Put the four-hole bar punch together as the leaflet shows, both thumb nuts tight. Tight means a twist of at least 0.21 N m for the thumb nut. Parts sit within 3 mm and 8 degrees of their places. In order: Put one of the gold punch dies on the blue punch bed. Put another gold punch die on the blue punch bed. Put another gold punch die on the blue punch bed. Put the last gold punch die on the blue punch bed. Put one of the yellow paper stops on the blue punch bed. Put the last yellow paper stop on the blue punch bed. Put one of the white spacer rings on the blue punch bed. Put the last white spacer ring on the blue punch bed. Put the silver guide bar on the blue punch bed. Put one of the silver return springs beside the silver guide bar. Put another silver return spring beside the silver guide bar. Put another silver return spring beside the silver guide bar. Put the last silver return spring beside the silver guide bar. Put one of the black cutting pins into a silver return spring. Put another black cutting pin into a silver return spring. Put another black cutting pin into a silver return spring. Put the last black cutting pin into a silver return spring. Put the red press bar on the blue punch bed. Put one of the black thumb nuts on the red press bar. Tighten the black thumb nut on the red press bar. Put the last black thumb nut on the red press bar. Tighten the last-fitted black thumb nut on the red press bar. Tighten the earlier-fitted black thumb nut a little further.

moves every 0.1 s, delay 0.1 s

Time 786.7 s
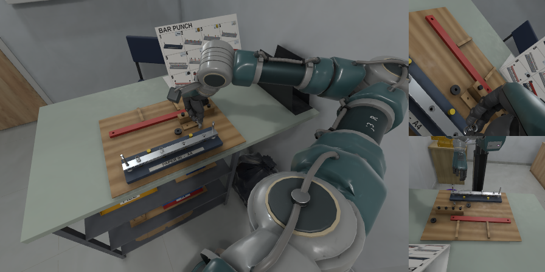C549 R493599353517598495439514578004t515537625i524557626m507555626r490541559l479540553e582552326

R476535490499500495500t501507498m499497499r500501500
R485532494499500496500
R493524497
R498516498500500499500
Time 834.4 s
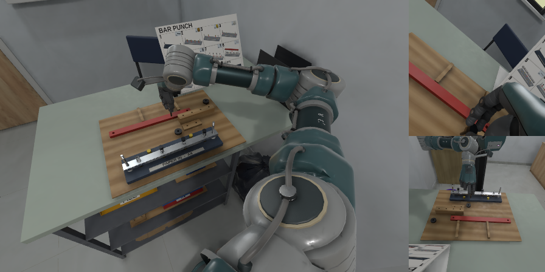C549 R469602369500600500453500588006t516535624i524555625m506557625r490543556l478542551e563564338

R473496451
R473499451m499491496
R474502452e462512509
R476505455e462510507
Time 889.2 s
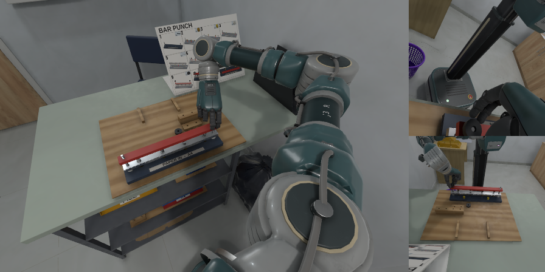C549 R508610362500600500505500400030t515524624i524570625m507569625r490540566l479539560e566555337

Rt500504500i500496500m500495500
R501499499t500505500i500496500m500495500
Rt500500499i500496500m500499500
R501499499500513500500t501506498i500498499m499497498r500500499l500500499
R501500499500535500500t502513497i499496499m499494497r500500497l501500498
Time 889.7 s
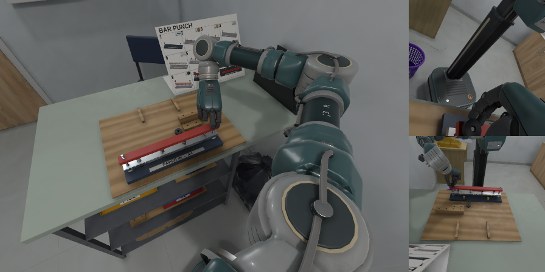C549 R508609362500600500505500400024t515526625i524566626m507565626r490540566l479539560e566555337

R501500499500551500500t502519495i499493498m499491496l501500497
R501499498500556501500t502517495r500500497
R501499497501557501500i499492498m500490497r500500497l501501497
R500499497501558500500r500500497
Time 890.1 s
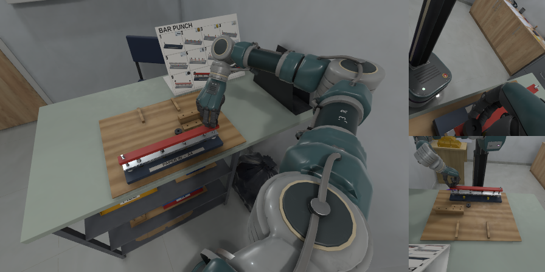C549 R508610362500600500446500416021t514528624i524565625m506565625r490540563l479539557e577555330

R500499497500558500500t503516496r500500497l501501498e537498463
R501499498500558501500r500500497l500500498
R500499498500554501500
R500499497501547501500r500501497l500500498
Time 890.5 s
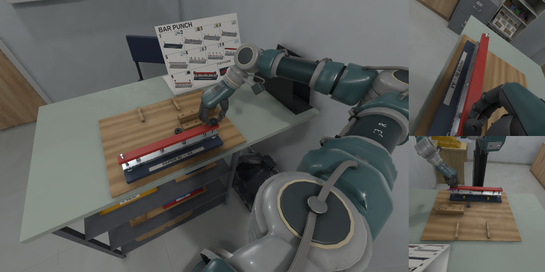C549 R508609362501600500401501483021t514528624i524565625m506564626r490540560l479540554e592553315

R500500497501542501500
R500500497500540500500
R499500497500539500500t503516495r499501499l500501499e505495492
R499500497500539500500
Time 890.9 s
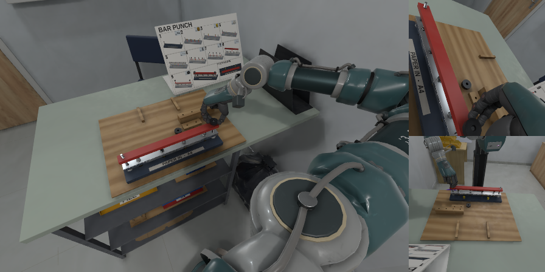C549 R508609362500600500411500545021t514529624i524565625m506565626r490541557l479540552e597548307

R499500497500540500500e498511504
R498500497500543500500i498492497r500501499l500501499e495522511
R498500497501547500500
R498500498501552499500
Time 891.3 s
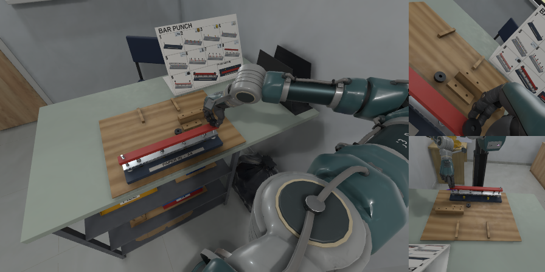C549 R508609362500600499450501587021t514529624i524566625m506564626r490542557l478541551e597552308

R498500498500555499500
R498500499500557500500
R498500499500558499500
R498499499500558499500
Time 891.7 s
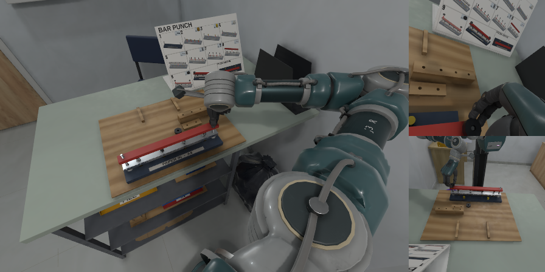C549 R508609362499600500525501597021t515529624i523565625m506564625r490542556l478542551e585554323

R498499499500553499500t502512498i499494499m500494498
R498499499500533499500t501503500i500498500m500498500
R499499499500511499500t501500500i500501500m500501500
R499500499500495499500t501499500i500502500m500501500
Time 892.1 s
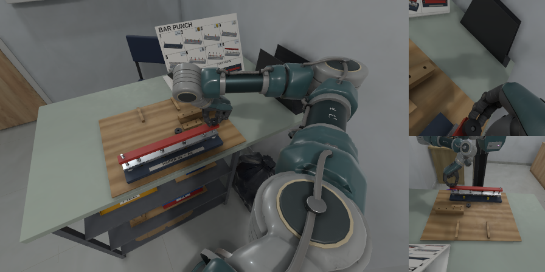C549 R508609361499600500581500559022t514528624i523566625m506564626r490542556l478542551e569556335

R499500499500485499500t501499499i500502499m500502499
R500500498500468500500t501498500i500503500m500502500e524493484
R500500498500453500500t501494499i500506500m500508499r500499502l500499501
R501499497500445500500t500494500i500506500m500509499r500499504l500499504
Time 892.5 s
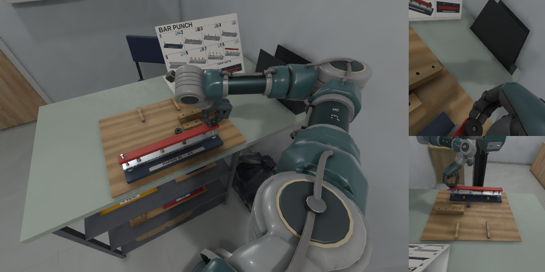C549 R508610362500600500566500575027t515526624i524568624m506567626r490542556l478542551e573556333

R501499498500443500500i500504500l501498506
R501498499500443501500m500502500r500499506
R500498499501445501500i500500501r500499505l500500502
R500498499501450501500i500500501r500499505l500500502
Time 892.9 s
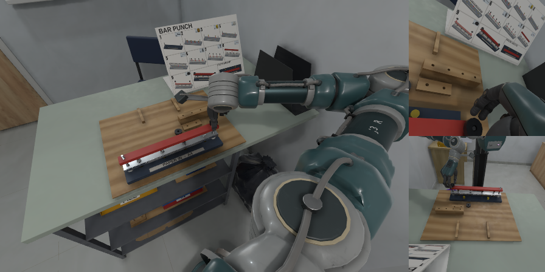C549 R508611362501600499492501600039t515520624i524574625m506576625r490541561l479539556e590552317

R500499499500454501500m500499500r500500502e519515474
R500499500500457501500r500500502e512521483
R499499500500459502500l500500502
R500499500500460501500
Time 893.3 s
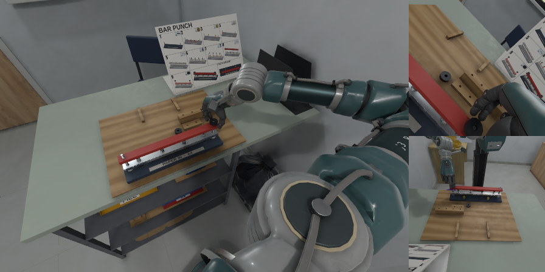C549 R508610362501600500430501572039t515520624i524574626m506574625r490540565l478539558e598554306

R499499500500459501500e494505508
R499499500500457501500l501500500
R499499500500454500500
R499500499500449500500
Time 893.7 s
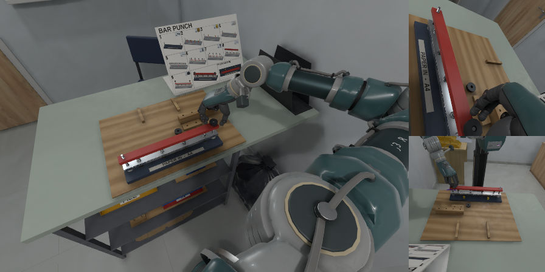C549 R508610362500600500402500521039t515520624i524574626m506574625r490540566l478539560e596556309

R499500499500445500500
R499499499500444500500
R499499499500444500500
R499499499500443499500
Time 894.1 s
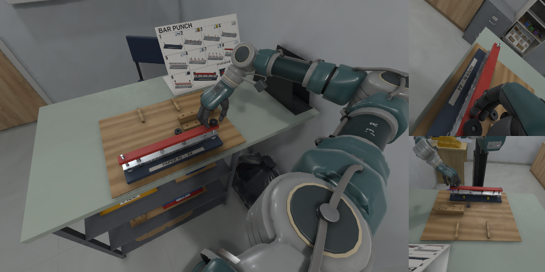C549 R508610362500600500415500448039t515520624i524574626m506574625r490540566l479539559e586556322

R499500499500443499500
R500500498500444499500
R500499498500451499500
R500499498500470498500
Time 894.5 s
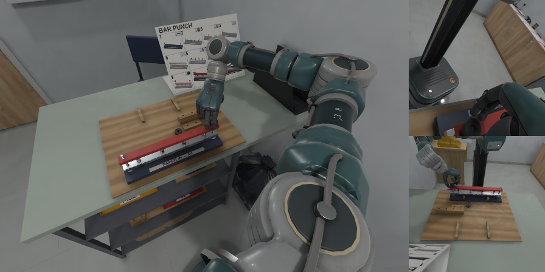C549 R508610362499600500479500402039t515520624i524574626m506574625r490540566l479539559e570555334

hold
Re499495501
R501500499501500500500
hold
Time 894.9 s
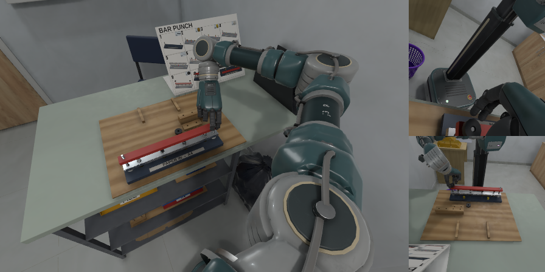C549 R508610362500600499505499400039t515520624i524574626m506574625r490540566l479539559e566555337

hold
R500499499t500503500i500495499m500497500
Rt500504500i500494499m500496500
R501498499i500495500m500496500
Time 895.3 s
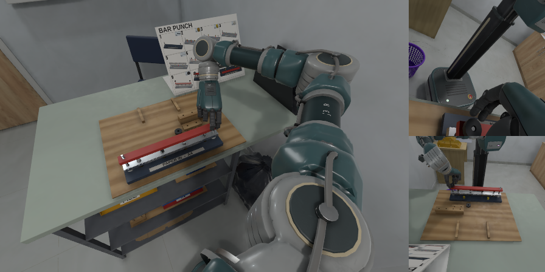C549 R508610362500600500506500400036t515521624i524571625m506573625r490540566l479539559e566554337

Rt500504500i500497500m500496500
R500499499i500497500m500496500
Rt500503500i500496500m500496500
Rt500503500i500501500m500496500
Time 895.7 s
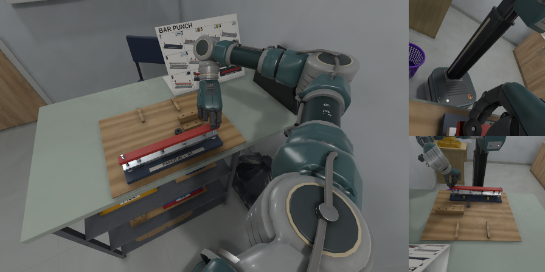C549 R508609362500600500506500400027t515525624i524567625m506568625r490540566l479539559e566554337

R500500498500504500500t500504500i500501500m500496500
R500500499500523500500m500501500
R501500499500544500500t500501500i500499500m500499500
R502499498500555500500t501505499i500496500m500497499r500500498l500500499
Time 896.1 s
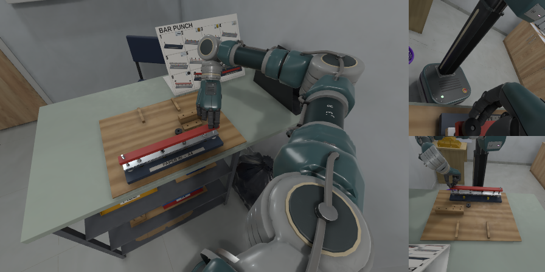C549 R508610362500600500484500401024t514528624i524568625m506567625r490540566l479539559e568555336

R502499497500558500500t502510498i499493499m500493498r500500497l500500497
R501499498501558501500t502515496i499492498m500490496e540502466
R500499499501558501500t503515495r500500497
R500499499500558501500t503517495i499492498m500489496r500500497l501501498
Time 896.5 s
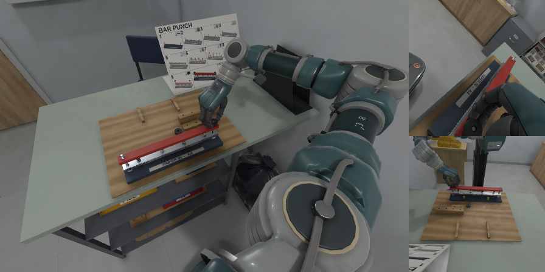C549 R508609362501600500417501444022t514529624i524565625m506566625r490540563l479540557e583555325

R500499498500557501500t502516495l501501498
R500499498501552501500r500500497l501501498
R500499498501547501500l500500498e518500475
R500499498500544500500m499489496r500501497l500500498
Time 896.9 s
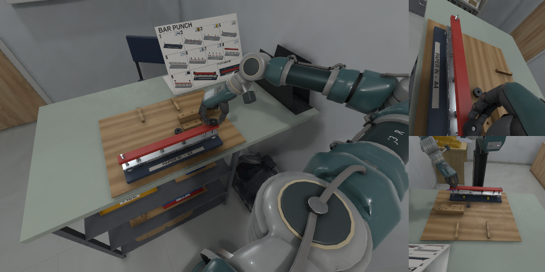C549 R508609362500600500402500518021t515529624i524565625m507566625r490540560l479541554e595553311

R500499498500542500500
R500499498501540500500r500501498l500501498e503498495
R500500498501541500500
R499500498500544500500r499501498
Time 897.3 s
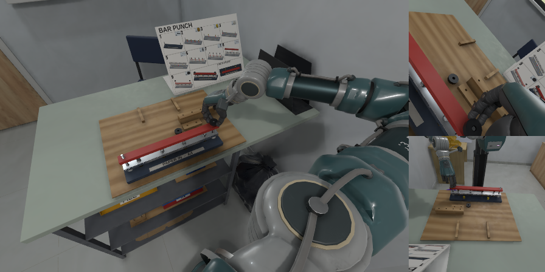C549 R508610362500600500429500571021t515529624i524565625m506566625r490541558l479541552e598552306

R499499499500548500500
R499499499500552499500
R499499499501556499500r500502499
R499499499500557499500
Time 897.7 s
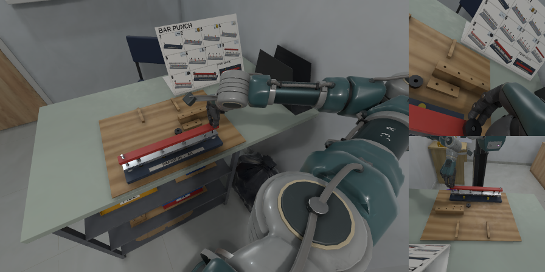C549 R508610362499600499492501600021t515529624i524565625m506566625r490542556l478542551e593553314

R499499499500558499500
R499499499500558499500
R499499499500554499500t501513497i499495499m500493498
R500499499500534499500t501504499i500499499m500498499
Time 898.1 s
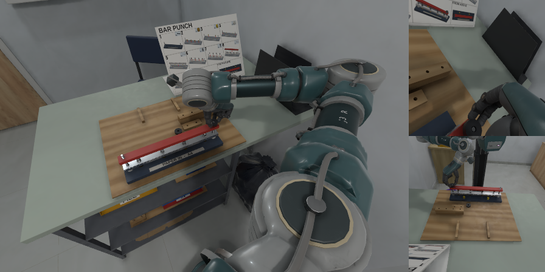C549 R508610362499600501568500573021t515529624i524565625m506565625r490543556l478542551e575556331

Rt501500500i500501500m500501500e489492507
R500499498499497499500t501499500i500502500m500501500
R500499498499487499500t501499500i500503500m500502500
R500499499500469500500t501498500i500503500m500502500e523494486
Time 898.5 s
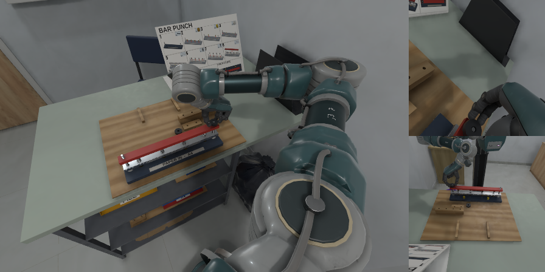C549 R508610362500600500578500562025t514527624i524566625m506567626r490543556l478542551e569557335

R500500499500453500500t501495500i500506500m500506500r500499501l500499501e538495473
R501499497500446500500t500493500i500506500m500506500r500499502l500499504
R501499497500444500500r500498506l500499503
R500499498500444500500t500497500r500499504l501499506
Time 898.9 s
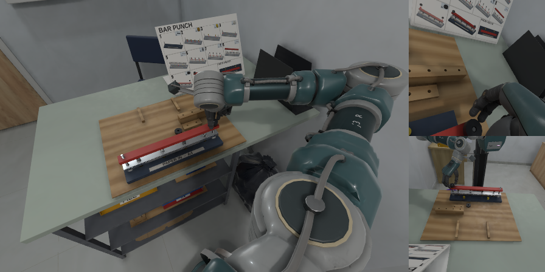C549 R508609362500600499525501597036t515521624i524573625m506573626r490542557l478540553e582555326

R500500499501446501500i499501500r500499507
R500499499501449501500r500499505l501499504
R501498499500452501500r500499503l500500502
R500498499500455501500r500500502l500500501
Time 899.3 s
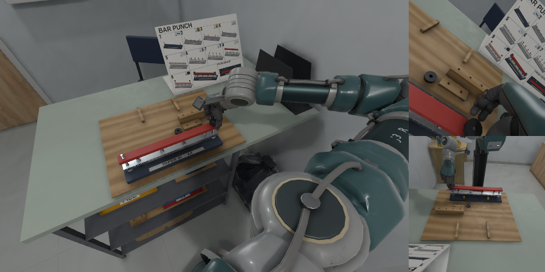C549 R508610362501600500451501587039t515519624i523574625m506574626r490540565l479539559e595550310

R500499500500457501500r500500501
R500499500500458501500e503522499
R500499501500458501500
R498499500500455502500
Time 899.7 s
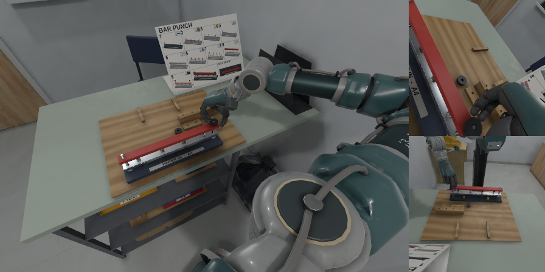C549 R509609362501600500410501544040t515519624i523574625m506574626r490540566l479539559e598550307

R499500499500453501500
R499500499500450500500
R499499499500446500500
R499499499500444500500
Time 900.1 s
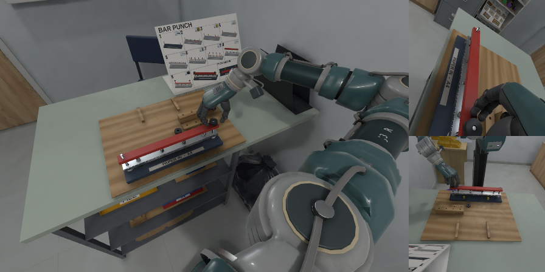C549 R508609362500600500403500476040t515519624i523574625m506574626r490540566l479539559e592555315

R499499500500443500500
R499499499500443499500e460498535
R499500499500444499500
R500501499501444499500
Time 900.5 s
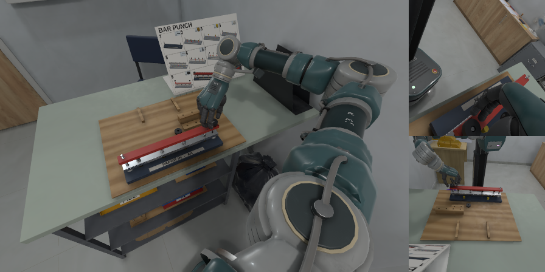C549 R508609362499600500451500413040t515519624i523574625m506574626r490540566l479539559e578555329

R501501499500450499500
R500499498500470498500
hold
hold
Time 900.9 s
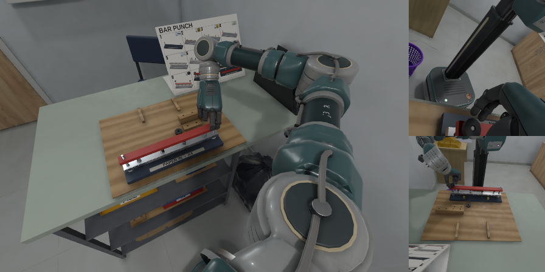C549 R508610362500600500505500400040t515519624i523574625m506574626r490540566l479539559e566556337

R501500499
hold
hold
R500500499
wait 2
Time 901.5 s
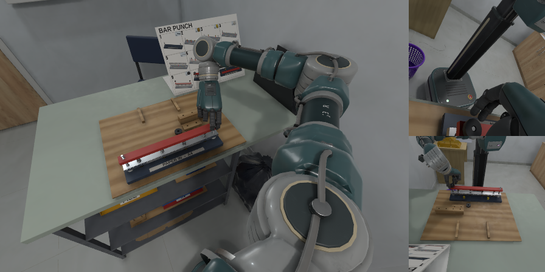C549 R508610362500600500505500400040t515519624i523574625m506574626r490540566l479539559e566556337

Rt500501500i500499500m500498500
Rt500505500i500495500m500495500
R500499498m500495500
Rt500504500i500495500m500494500
Rt500504500i500495500m500494500
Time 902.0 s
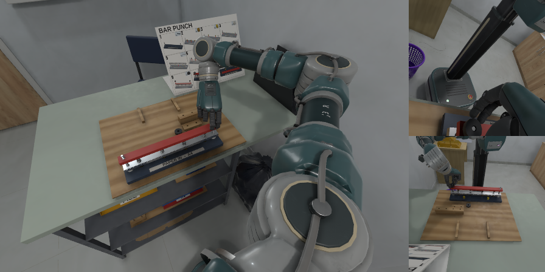C549 R508610362500600500505500400031t515523624i523570625m506569626r490540566l479539559e566556337

Rm500494500
Rt500504500i500495500m500497500
R500499499500504500500t500504500i500498500m500500499
R500499500501523500500t500503499m500497498
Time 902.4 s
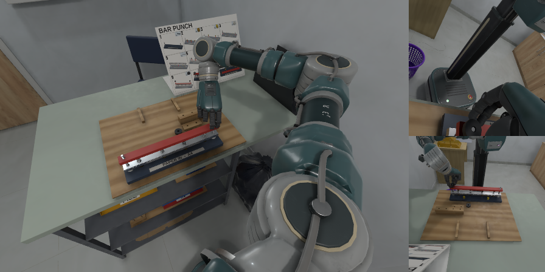C549 R508610362500600500505500400024t515526624i524566626m506565626r490540566l479539559e566556337

R501500499501544500500t500508498i499496499m500493498r500500498l500500498
R501500498500555501500t501511497i499493498m500490497r500500497
R501499499500558501500t501512497i499492498m500490497l501500497
R501499499500558501500t502514496i499493498m500490496r500500497
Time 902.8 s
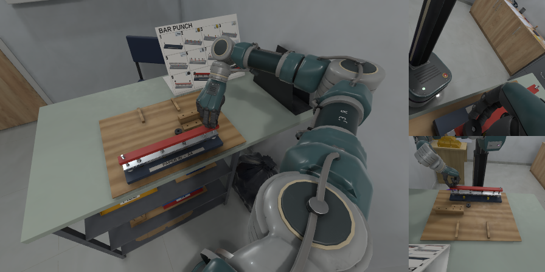C549 R508610362500600500446500416022t515528624i524565625m506565626r490540564l478539558e575555332

R501499499501558501500t502515496i499493498r500500497l501501498
R501499499501558500500l501500498e536496462
R501499498500557500500r500500497l500500498
R501499498500551501500
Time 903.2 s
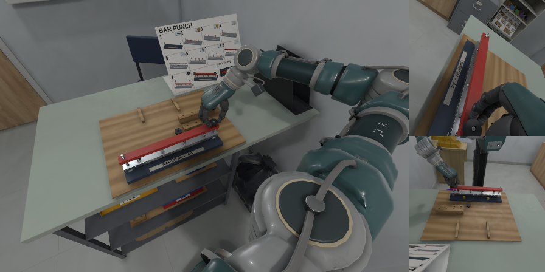C549 R508610362501600500401501483021t515528624i524565625m507565626r490540561l479540555e590553318

R501499498501545501500r500501497l500500498
R501500498501542500500
R500499498501540500500
R500499498500538500500t502514496i498492498r499501498l500501499e503496495
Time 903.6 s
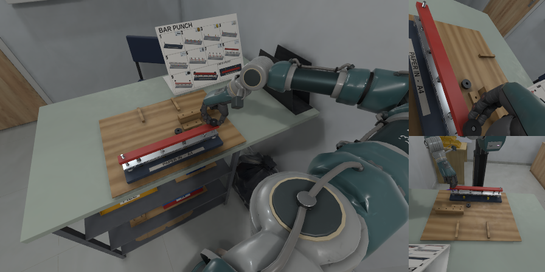C549 R508610362500600500411500546021t515529624i524565625m507565626r491541558l479540553e597548308

R500500498500538500500e501508500
R500500497500540500500e496514507
R500499498501543500500r500502499l500501499e492516514
R500500498501547499500
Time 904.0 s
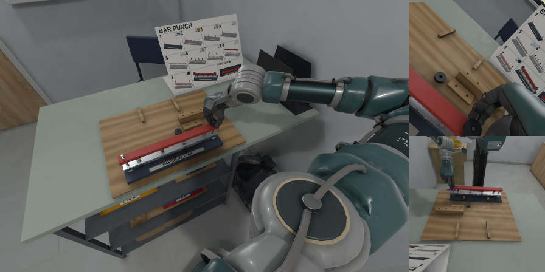C549 R508610362499600499450500586021t516529624i523565626m507565626r490542556l478541552e597550307

R499499498500553499500
R499500498500557499500
R499500499500558499500
R499499499500558499500
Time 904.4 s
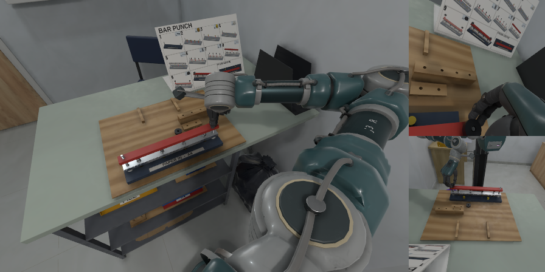C549 R508610362499600500524500597021t516528624i523565626m507565625r490543556l478542551e587554321

R499499499500558499500e454504536
R499499498500545499500t500508498i500496499m500495498
R499499498500523499500t501500500i500501500m500501500
R500499498500503499500t501499500
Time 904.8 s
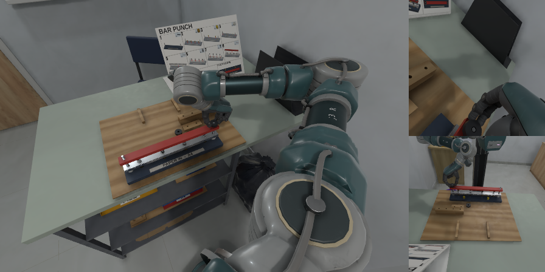C549 R508611362499600501581500559022t515528624i524565625m507565626r490543556l478542551e570556335

R500499498499492499500t501499500i500502500m500501500
R500500498499478500500t501498500i500502500m500502500
R500500499500461500500t500497500i500503500m500503500
R501500498501449500500t500493500i500507500m500508499r500498504l501498502e543497468
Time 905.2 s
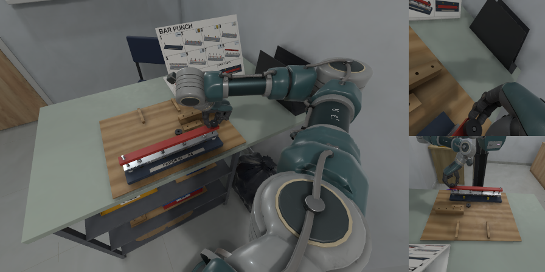C549 R508611361500600500567501574027t516526624i524567626m507568626r490543556l478542551e571556334

R501499498500444500500t499495500l501497503
R501499498500443500500m500504500r500498507l500498505
R500499499500444500500t499499500
R500499499501447501500l500500502e533501459
